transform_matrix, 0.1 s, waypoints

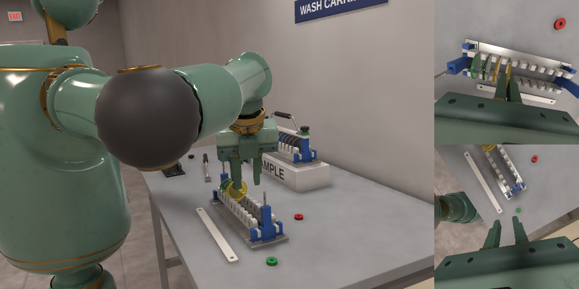R 329 -317 202, 14 27 -95, 88 -48 0, 26. L 441 -87 92, 1 0 -100, -16 -99 0, 4. Base. Camera -13 -845 434, 46 86 -24, 87 -48 -8
right matrix: 0.456 0.878 0.143 0.329 0.837 -0.478 0.267 -0.317 0.303 -0.002 -0.953 0.202; gripper: 0.026
left matrix: 0.987 -0.163 0.007 0.441 -0.163 -0.987 -0.001 -0.087 0.007 0.000 -1.000 0.092; gripper: 0.004
base: 0.000 0.000 0.000

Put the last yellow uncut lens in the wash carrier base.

right matrix: 0.448 0.883 0.142 0.329 0.842 -0.470 0.264 -0.317 0.299 0.001 -0.954 0.202
left matrix: 0.987 -0.162 0.005 0.442 -0.162 -0.987 0.000 -0.088 0.005 -0.001 -1.000 0.074; gripper: 0.000
